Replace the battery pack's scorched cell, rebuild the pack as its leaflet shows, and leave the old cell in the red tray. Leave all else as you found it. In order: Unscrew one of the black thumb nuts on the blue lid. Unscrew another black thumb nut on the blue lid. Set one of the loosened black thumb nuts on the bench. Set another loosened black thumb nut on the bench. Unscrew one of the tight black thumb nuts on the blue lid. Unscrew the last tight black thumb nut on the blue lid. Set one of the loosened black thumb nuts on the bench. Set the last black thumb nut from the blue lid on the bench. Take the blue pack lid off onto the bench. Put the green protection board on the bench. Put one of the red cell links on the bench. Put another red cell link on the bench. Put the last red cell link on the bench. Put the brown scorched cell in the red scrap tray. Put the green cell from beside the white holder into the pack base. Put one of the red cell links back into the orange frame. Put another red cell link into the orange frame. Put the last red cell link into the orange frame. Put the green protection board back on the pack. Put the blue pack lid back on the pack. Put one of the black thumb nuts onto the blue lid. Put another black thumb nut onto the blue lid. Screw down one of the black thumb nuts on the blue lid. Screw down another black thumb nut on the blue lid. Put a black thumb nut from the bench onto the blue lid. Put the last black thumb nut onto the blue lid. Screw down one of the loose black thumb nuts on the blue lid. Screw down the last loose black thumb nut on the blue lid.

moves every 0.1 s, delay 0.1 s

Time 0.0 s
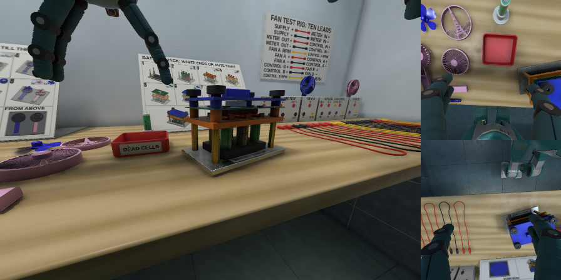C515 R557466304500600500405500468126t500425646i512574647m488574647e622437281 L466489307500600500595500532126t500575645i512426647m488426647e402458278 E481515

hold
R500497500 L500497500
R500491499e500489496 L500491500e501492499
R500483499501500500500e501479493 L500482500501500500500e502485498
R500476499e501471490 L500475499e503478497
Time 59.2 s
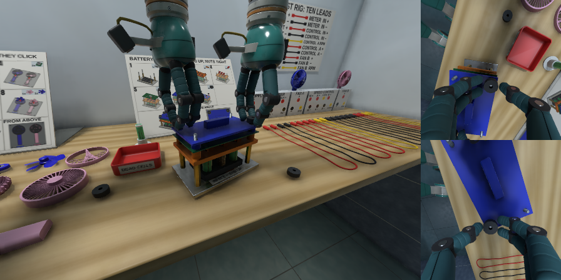C525 R523519321500600500500500600026t500477645i512520646m488520646e594459297 L486518316500600500453500588028t500523645i512478647m488479646e417469288 E494525

R500500500500560500500 L500500500500561500500
R500500500500561500500m500501500 L500501500500561500500
R500500500500561500500i500501500e500496500 L500501500500561500500
R500499500500560500500 L500500500500560500500
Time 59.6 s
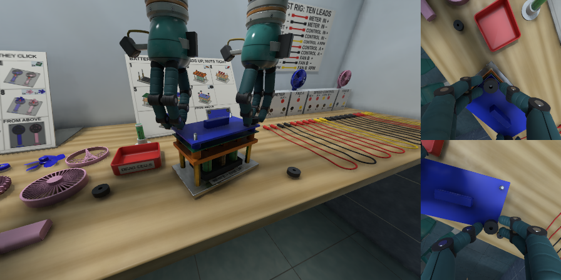C525 R523518321500600500578500562027t500477645i512521647m488522647e594458297 L486518316500600500540500591028t500523645i512478647m488479646e417469288 E494525

R500499501500561500500 L500500500500560499500
R500500500500561500500 L500499500500561499500
R500500500500561500500e500496499 L500500500500561500500
R500500500500561500500 L500500500501561500500
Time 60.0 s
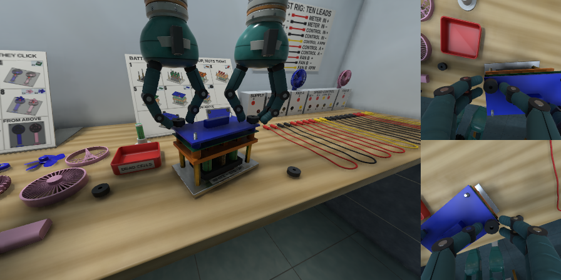C525 R523518321500600500597500478027t500477645i512522647m488522647e594457297 L486518316500600500597500525028t500523645i512478647m488479646e417468288 E494525

R500500500500560500500 L500500500500560500500
R500502499500560500500 L500501499500560500500
R500500500500560500500e500495500 L500499500500560500500
R500499500500561500500 L500499500500561500500
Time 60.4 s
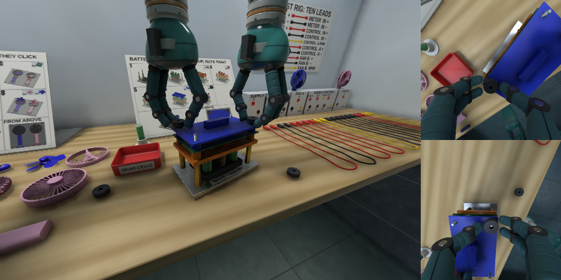C525 R523519320500600500544500410027t500477645i512522647m488522647e594456297 L486518315500600500580500441028t500523645i512478647m488479646e417468288 E494525

R500499500500561500500 L500500500500561500500
R500500500500560500500 L500500500500561500500
R500501500499561500500 L500501500500561500500
R500500500499561500500e500495499 L501500500500561500500
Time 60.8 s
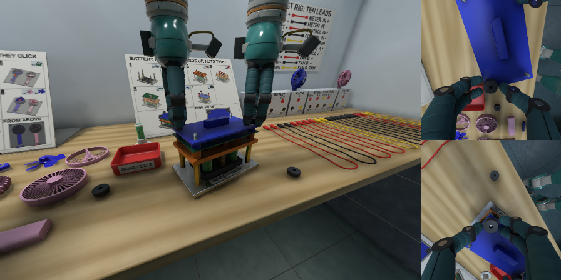C525 R523518321500600500457500410027t500477645i512522647m488522647e594455297 L486518316500600500503500400028t500523645i512478647m488479646e417467288 E494525

R500500500500561500500t500504500i500496500m500496500 L500499500500560500500t500496500i500504500m500503500
R500499500501560500500i500495500m500495500 L500499500500560500500t500495500i500505500m500504500
R500501499500556500500t500504500i500495500m500495500 L500501500500557500500t500495500i500505500
R500500499500536500500t500499500i500495500m500495500 L500500501500536500500t500498500i500505500m500504500
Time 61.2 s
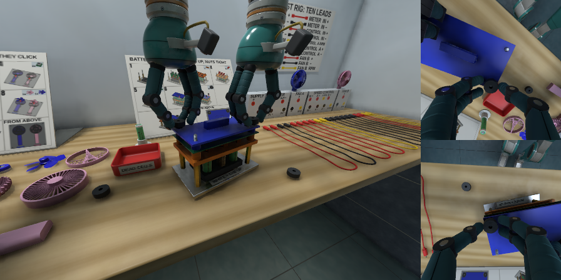C525 R523519321500600500403500477022t500479646i512518647m488519647e594454297 L486518315500600500424500435021t500520646i512481647m488481646e417467288 E494525

R500500499500509500500t500502499i500499499m500499499 L500500501500509500500t500501500i500504500m500504501
R500500501500478500500t500506498i500497499m500497499 L500499501500477500500t500498500i500501500m500499501
R500500501500453500500t500508498 L500499501500453500500t500493498i500502499m500502499
R499500501500441500500t500505498e499501501 L500500500500441500500t500489496i500505497m500505497
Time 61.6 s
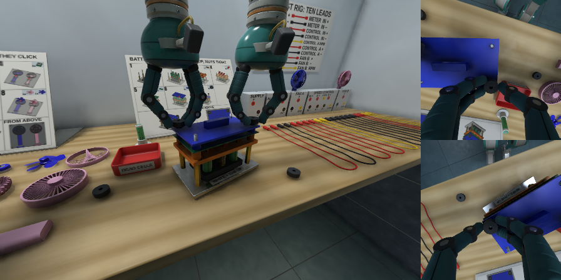C525 R524519321500600500403500475019t500480645i512515646m488516646e594455297 L486518316500600500426500432019t500520646i512485647m488483647e417467288 E494525

R499500500500443500500t500505498i500498499m500497499 L500501499500443500500t500487495i500508497m500508497
R499500500500464500500t500507498i500497499m500496499 L500500500500464499500m500506498
R499500500500486500500t500508497i500496498m500495498 Lt500490497
Rt500509497i500495498m500494498 L500500500500498500500t500492497i500506498m500504499
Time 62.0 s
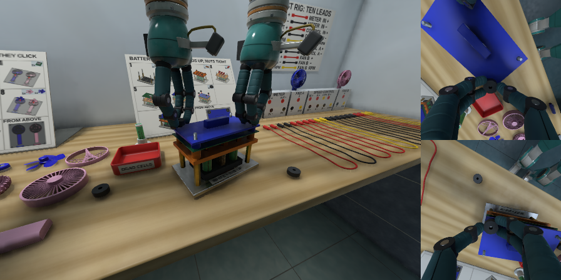C525 R524518321500600500438500421018t500481645i512515646m488516646e594454297 L486518315500600500482500402015t500518645i512485646m488485646e416467288 E494525

Rt500510497i500494498m500493498 Lt500490497i500507498m500505499
Rt500511496 Lt500491497i500506498m500504499
R499500500500496500500i500494498m500492497 L500500500500496500500t500492497
R499500500500476500500 L500500501500475500500
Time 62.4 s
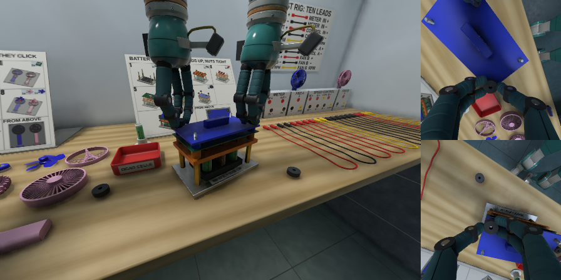C525 R524518321500600500440500420017t500481645i512514645m488516646e594454297 L486518315500600500483500401016t500518645i512485646m488485646e417467288 E494525

R499499500500453500500 L500500501500453500500
R499499500500442500500 L500500501500442500500
R500499500500439500500e500501500 L500500501500439500500t500491497m500505498
R500499500500439500500 L500500500500439500500t500489496i500507497
